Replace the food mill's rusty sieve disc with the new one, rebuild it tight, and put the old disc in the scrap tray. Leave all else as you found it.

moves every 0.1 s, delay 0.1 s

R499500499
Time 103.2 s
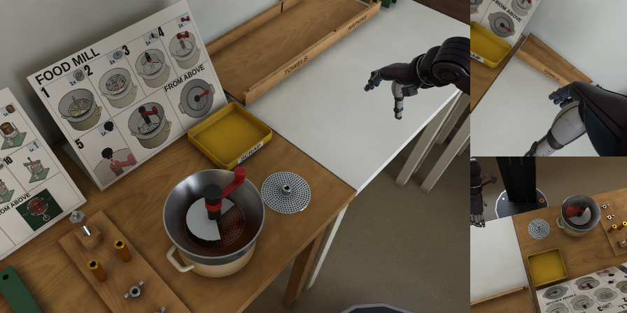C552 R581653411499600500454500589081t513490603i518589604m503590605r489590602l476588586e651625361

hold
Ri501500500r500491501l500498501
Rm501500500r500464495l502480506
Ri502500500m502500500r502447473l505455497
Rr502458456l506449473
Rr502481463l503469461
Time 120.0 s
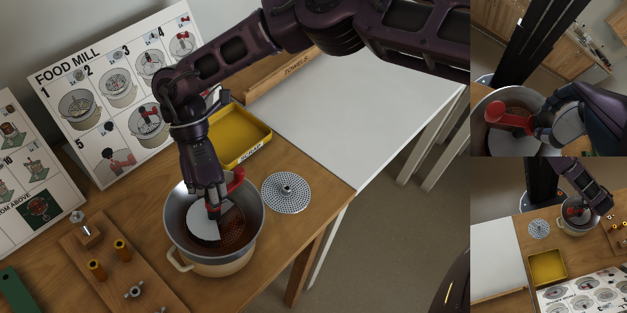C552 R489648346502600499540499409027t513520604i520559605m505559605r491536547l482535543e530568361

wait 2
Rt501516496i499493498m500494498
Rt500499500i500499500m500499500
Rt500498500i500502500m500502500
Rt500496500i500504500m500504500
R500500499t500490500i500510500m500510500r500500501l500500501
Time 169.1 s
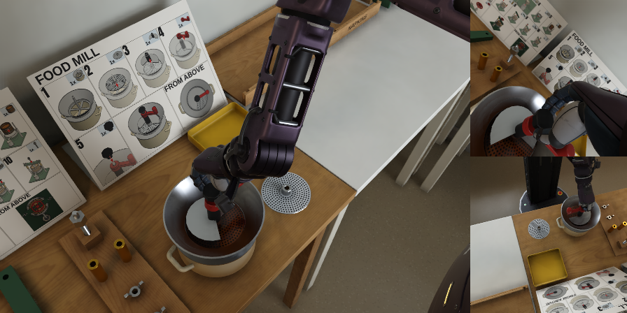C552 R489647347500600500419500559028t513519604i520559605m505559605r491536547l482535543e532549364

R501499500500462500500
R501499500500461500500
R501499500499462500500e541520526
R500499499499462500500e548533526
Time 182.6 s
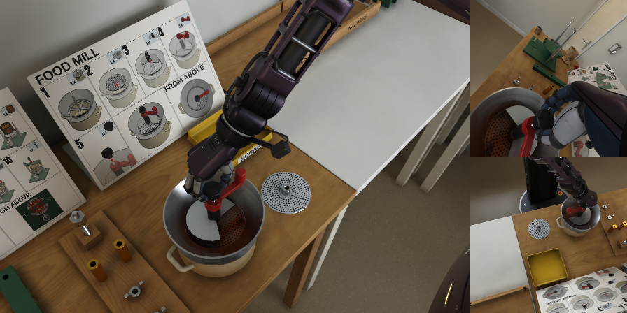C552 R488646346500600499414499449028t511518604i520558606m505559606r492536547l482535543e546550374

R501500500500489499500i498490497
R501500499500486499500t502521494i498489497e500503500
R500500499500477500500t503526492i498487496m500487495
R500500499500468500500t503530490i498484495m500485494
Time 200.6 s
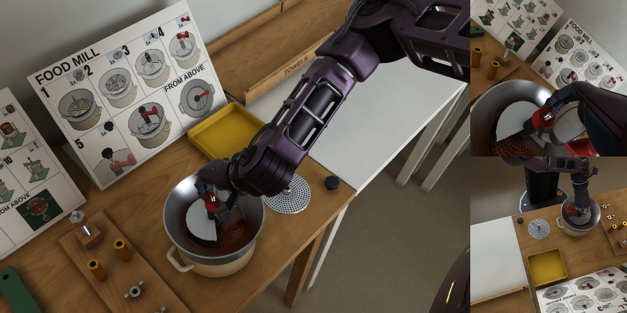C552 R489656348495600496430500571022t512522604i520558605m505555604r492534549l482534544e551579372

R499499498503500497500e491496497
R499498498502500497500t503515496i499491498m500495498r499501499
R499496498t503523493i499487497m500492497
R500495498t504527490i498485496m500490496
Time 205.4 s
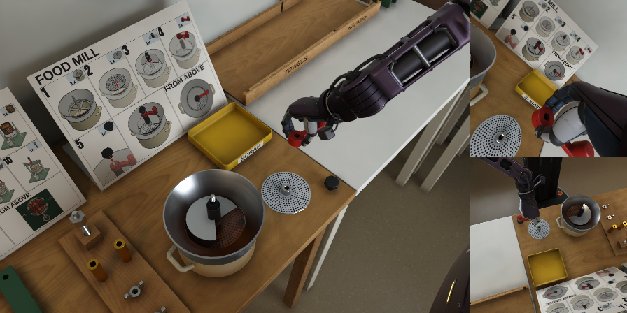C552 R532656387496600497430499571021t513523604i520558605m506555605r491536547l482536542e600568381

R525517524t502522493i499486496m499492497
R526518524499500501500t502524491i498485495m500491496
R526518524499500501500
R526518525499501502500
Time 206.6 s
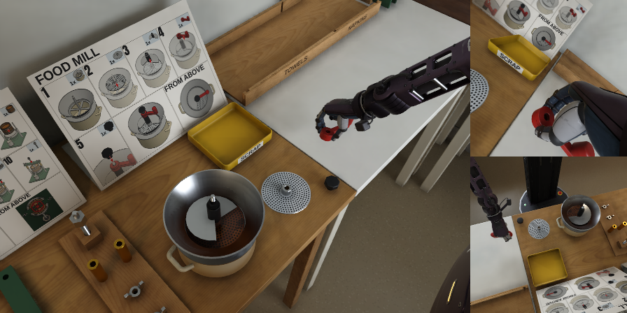C552 R556682412490599492430498571021t513523604i519558605m505554605r491536547l482536542e608586373

R504519502i499486496
R500516500t502521493
R499514498t501518494i499487496m501494497
R499509498t501514496i498489497m501496498
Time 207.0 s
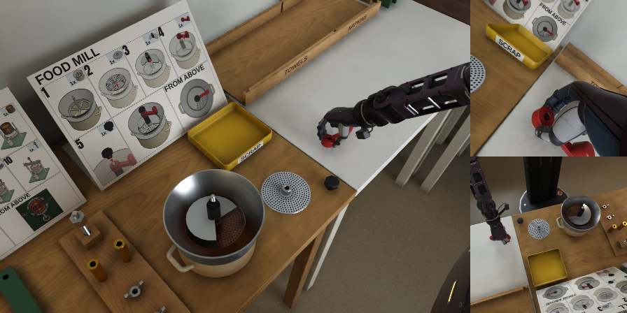C552 R558692413489599492430498571020t513523604i520558605m505554605r491536547l482536542e606599365

R499503499
Rt501515496
Rt501516495m500495498
Rt501517495i499488497m500494498
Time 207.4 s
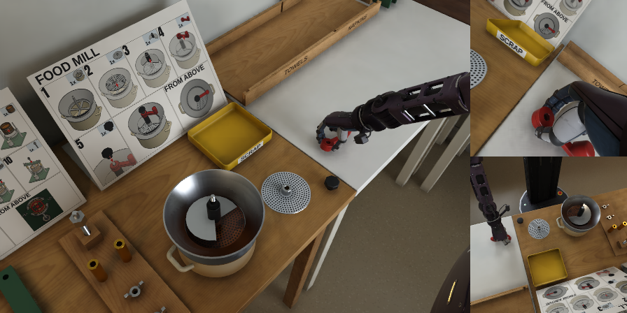C552 R558694413489599492430498571021t513522604i519558605m506555604r491536547l482536542e605601365

Rt502518495
hold
hold
R499499500
Rt502516495
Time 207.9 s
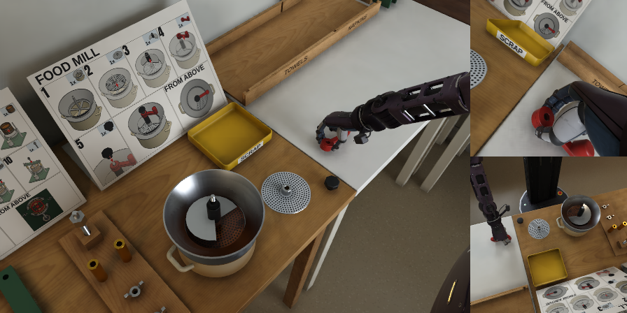C552 R558694413489599493430497571021t512523604i520558605m506555605r491536547l482536542e605600365

R499499499
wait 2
R500500499
R500502499
R499503499
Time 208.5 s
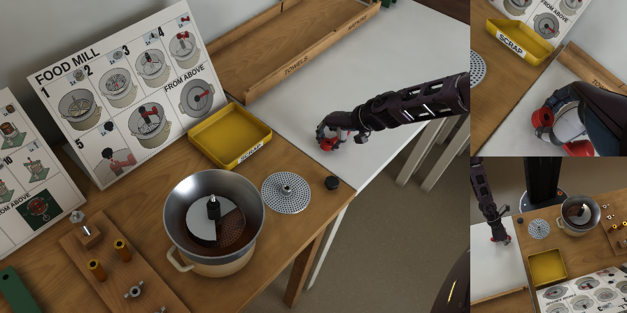C552 R558694413489599493430497571021t513523604i520558605m506555605r491536547l482536542e605601365

R498503499
R499503499500500500500
R499502499t502515496i498489497m500495498
R500502499
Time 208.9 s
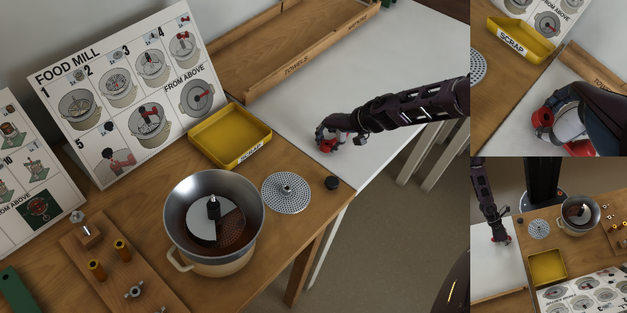C552 R557696413489599492430498571021t513523604i520558605m506555605r491536547l482536542e603603363

R499502499
hold
hold
hold
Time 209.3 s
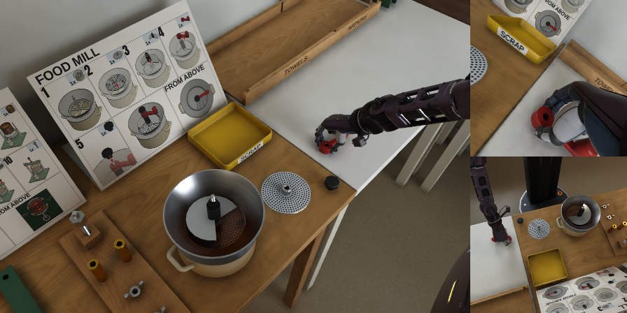C552 R557696413489599492430498571022t513522605i520558605m506555604r491536547l482536542e602603363

Rt501508498i499494499m500498499
Rt499500500i500499500m500499500
Rt500498500i500502500m500502500
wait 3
Rt500490500i500510500m500511501r500500501l500499501
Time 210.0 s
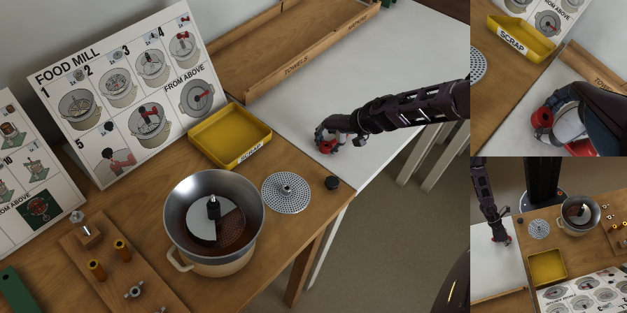C552 R557696413489599492430498571026t513520605i520560606m506557605r491536547l482536542e602603363

Rr500498505l501498503
Ri500506500m500509500r500499504l500499503
Rr500499506l501499505
hold
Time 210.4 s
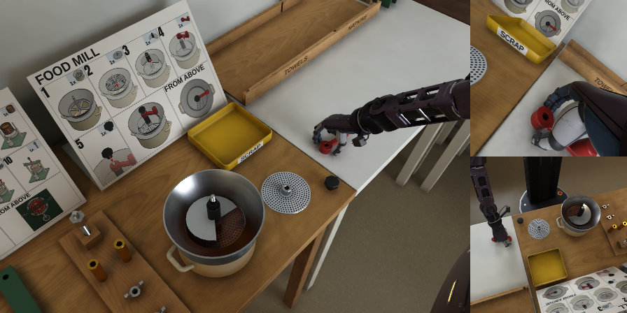C552 R557696413489599492430498571044t513511605i520569606m506567605r492534550l482534545e602603363

Rr500499504l500500502
Rr500500502l500500501
Rr500500501l500500501
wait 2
R499487500
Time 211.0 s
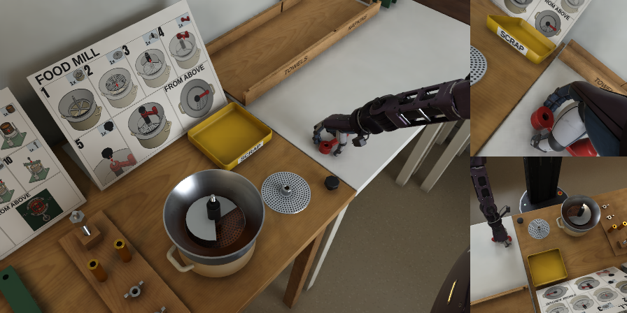C552 R557696413489599492430498571046t513510605i520568606m506568605r492534555l482533549e602603363

R498474500
R499468500l500499501
R500470499
R501481499
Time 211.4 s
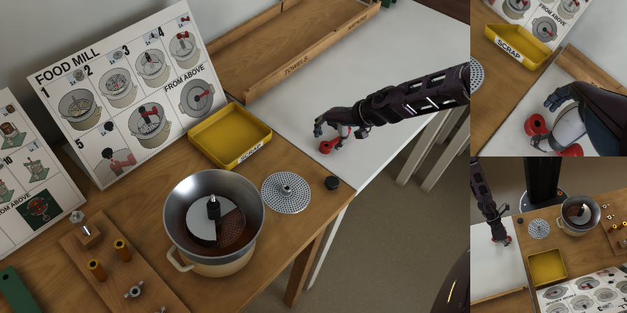C552 R557687414489599493430497571046t513510605i520568606m506568605r492534555l482533550e608592370

hold
R499498499
hold
hold
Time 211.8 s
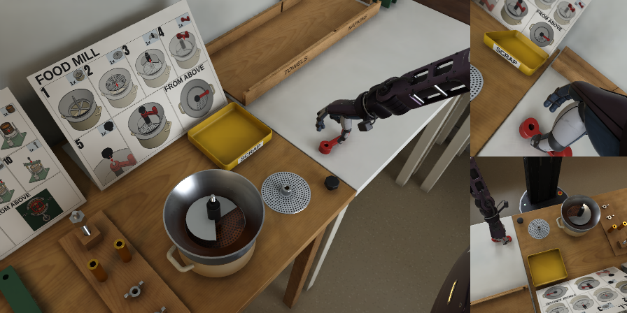C552 R557684414489599492430498571046t513510605i520568606m506568605r492534555l482532550e609589371

hold
R492489492501500499500
R487479485502500498500
R485473481503500497500
R485472480502500496500
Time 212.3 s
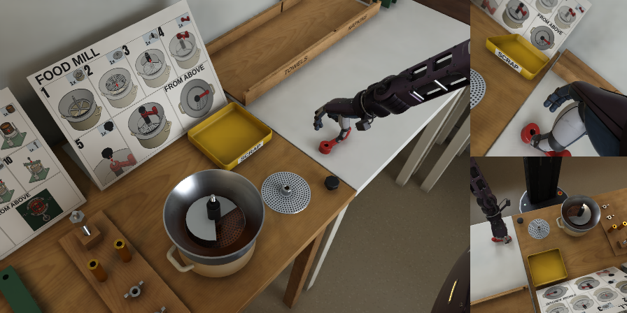C552 R554679410490599494430497571046t513510605i520568606m506568605r492534555l482532550e608580376

R485471480502500495500
R485471481502500495500
R485471480503500496500
R484472480503500496500
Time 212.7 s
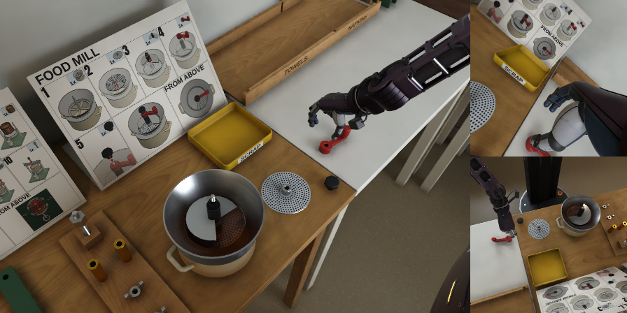C552 R549669404495600498430498571046t513510605i520568606m506568605r492534555l482532550e607571379

R482476478
R478481475
R475485474
R474486474
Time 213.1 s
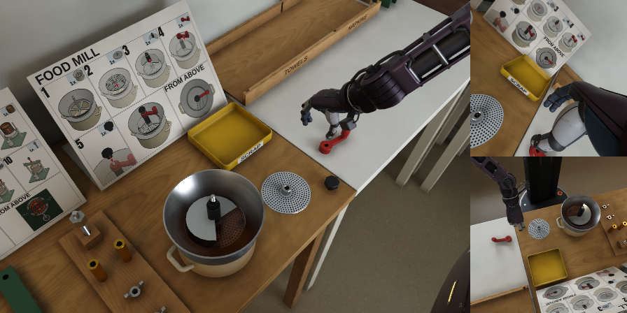C552 R543659396499600500430499571046t513510605i520568606m506568605r492534555l482532550e606567380

R474486473
R473486472
R473487472
R474488473e476499505
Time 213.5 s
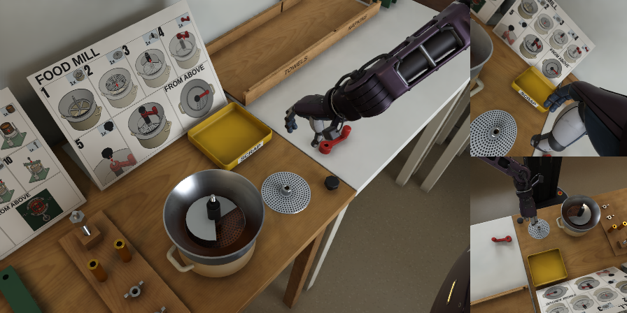C552 R532654385499600500430499571046t513510605i520568606m506568605r492534555l482532550e600567381

R475487474e475499504
R476486474
R476486474
R476488474
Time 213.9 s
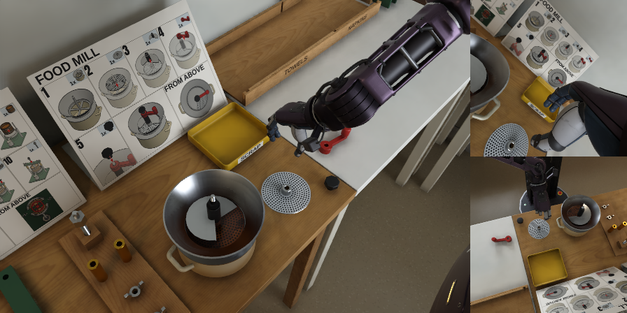C552 R522648374499600500430499571046t513510605i520568606m506568605r492534555l482532550e588568383

R475491475
R473496476e466505498
R471498477e462502497
R470498477e460500495
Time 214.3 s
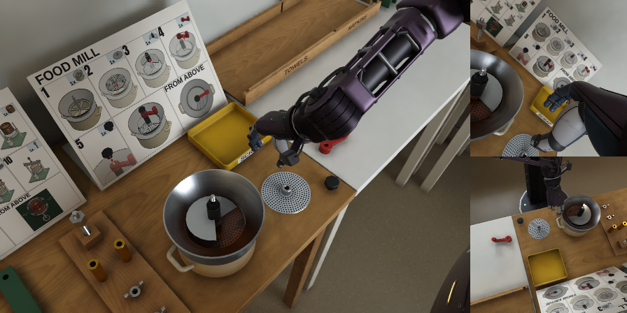C552 R512645364499600500430499571046t513510605i520568606m506568605r492534555l482532550e575570382

R470498477e463502493
R471499477e465504491
R472499478
R473499478
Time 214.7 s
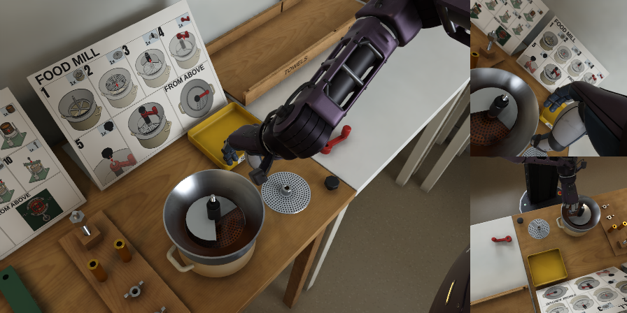C552 R500645356499600500430499571046t513510605i520568606m506568605r492534555l482532550e561571379

R479502482
R486506488
R490508492
R491509492
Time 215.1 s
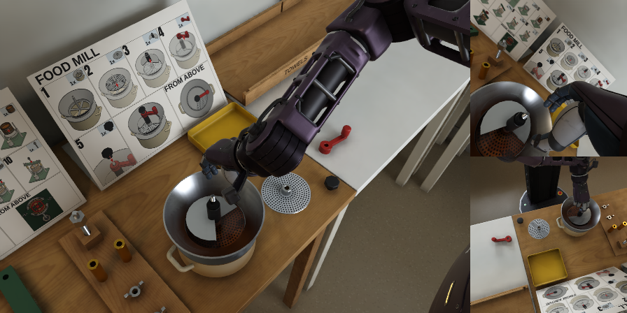C552 R492646350499600500430499571046t513510605i520568606m506568605r492534555l482532550e553574375

R490509492
R490509492
R493506494
hold
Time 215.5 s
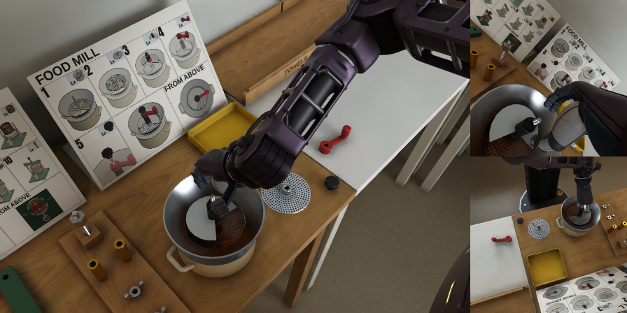C552 R489650347499600500430499571046t513510605i520568606m506568605r492534555l482532550e550577372

R500500499
hold
hold
hold
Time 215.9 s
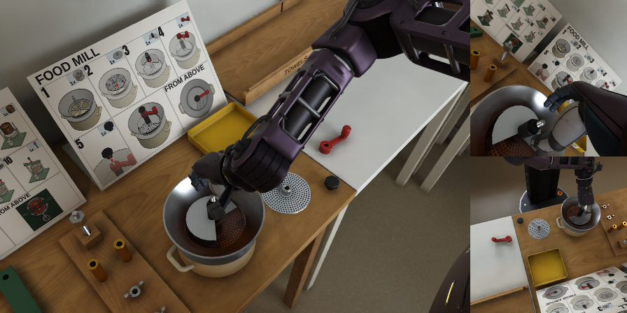C552 R488650347499600500430499571046t513510605i520568606m506568605r492534555l482532550e550577372

hold
R500500498
hold
hold
R500500499
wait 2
R500505499t500503500i500499500m499499500e498500499
R500510499t501512498i499494499m499495499r500500499l501501499
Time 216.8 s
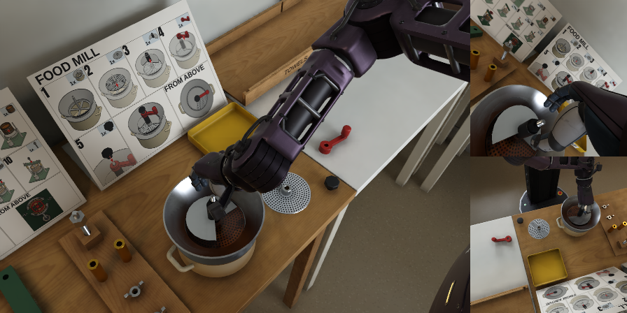C552 R488651347499600500430499571046t513510605i520568606m506568605r492534555l482532550e550577372

R500512499t500506500i500497500m500497500r500499500l501500500
R500513498t501516497i499491499m500491499r500500498l500500498
R500513498500500499500t499495501i500501500m500501501r500500501l500500501
R500513498l500500501
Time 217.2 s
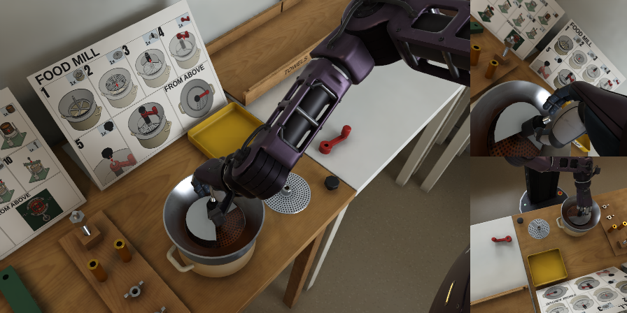C552 R488656347499600500430499571026t513522603i519561605m505561604r492534554l482533549e549580371

R500513498r500500501
R500512498t500496500
R500507498
hold
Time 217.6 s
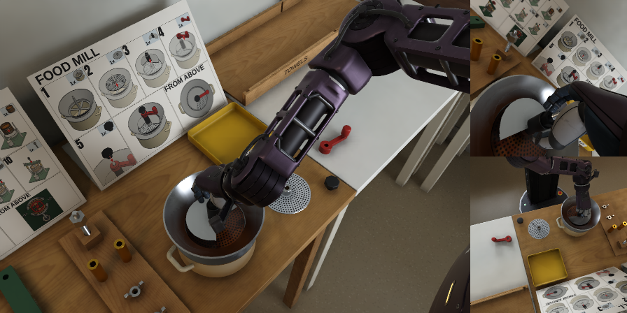C552 R488661347500600500430500571040t512513605i520565605m505565605r492534556l482533550e549583369

R500500499
R500500499t500507500i500494500m500494500
Rt500513500i500488500m500488500
Rt500512500i500488500m500488500
Rt500503499i500498500m500498499
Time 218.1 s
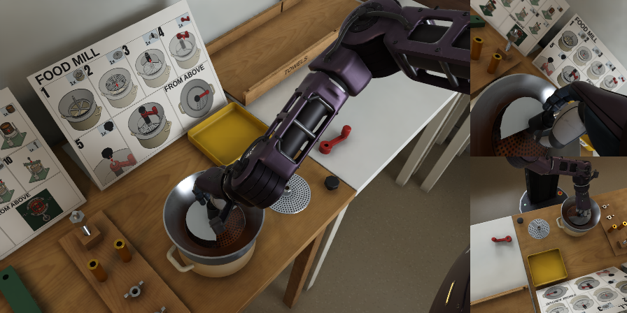C552 R489661347500600500430500571028t512519605i520560605m505560606r492534556l482533550e549583369

Rt502516495i499495498m500494497r500500498l500500498
Rt504530487i498487495m500487493
Rt505537480i498481492m499481491r500500497l501500498
Rt504535481i498482493l501501498
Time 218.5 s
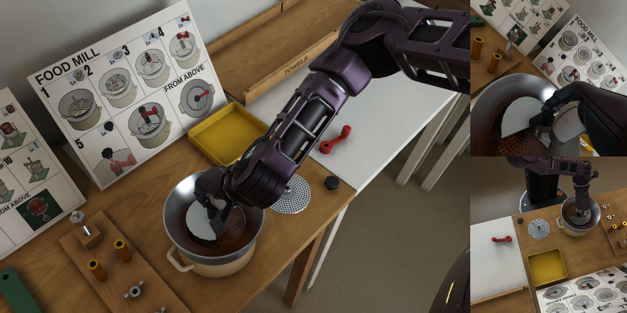C552 R489661347500600500430500571018t513524604i520555605m505556605r492534554l482533549e549584369

Rt504536481i497481493m499480491r500500498
Rr500500498l500500498
Ri496481492m503483491r500500498l500500498
Ri496480492m505485493r500500498
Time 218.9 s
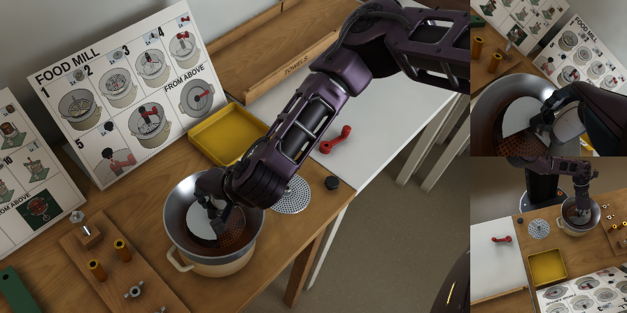C552 R489661347500600500430500571015t512526604i521554605m499551604r492534552l482533547e549584369

R499498499
R498496498t505535481i497481492m499484492r500500498l500501498
R498494499t505533483r500501498
R498492499t505532485i498482493m501485493
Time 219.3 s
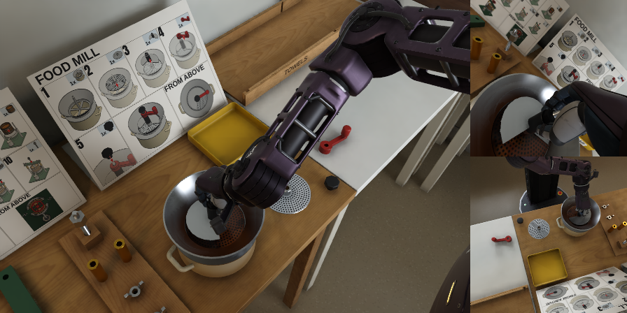C552 R489661347500600500430500571017t512525604i519555605m504554605r492534550l482534545e549583369

R499492500t505531485i498483494l500501499e499492503
R499492500m501486493r500501499
R499494499
R499496499t505530487i496485494m500487494
